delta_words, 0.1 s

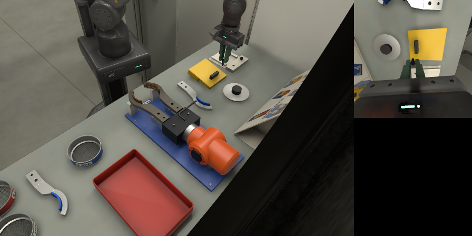R 198 614 841, -1 100 -1, -73 0 68, 12. Base. Camera 723, 1 76 65, 100 -2 0

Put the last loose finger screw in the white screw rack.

R right 28 down 8 away 32 cw 8 close 3
